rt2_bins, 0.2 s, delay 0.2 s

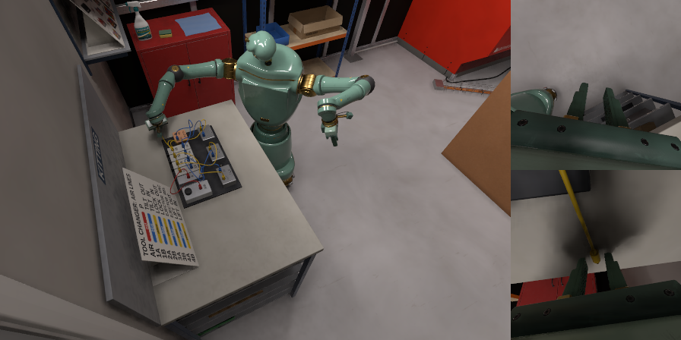R 532 -536 875, -33 -41 -85, 78 -62 0, 28. L 455 447 1038, -5 39 -92, 99 11 -1, 26. Base. Camera 1438 386 2020, -56 -20 -80, -33 94 0

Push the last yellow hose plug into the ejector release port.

0 128 128 127 128 128 128 189 128 128 128 128 128 128 195 128 128 128
